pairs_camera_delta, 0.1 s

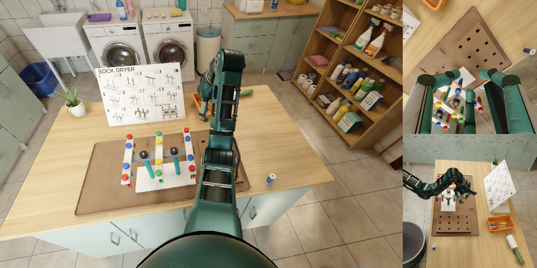R 33 -76 682, -2 66 76, 48 67 -57, 43, tips 0 -30 152, 26 15 153, -26 15 152. Base. Head 5 49. Camera 1594, 0 -66 -75

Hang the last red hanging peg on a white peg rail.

position x=+37 y=-4 z=+5 rotation rx=+0.0 ry=+0.3 rz=-0.2 grip=+16 thumb thumb_x=+0 thumb_y=-10 thumb_z=+0 index index_x=+9 index_y=+5 index_z=+0 middle middle_x=-9 middle_y=+5 middle_z=+0 | base forward=+0 left=+0 turn_left=+0.0
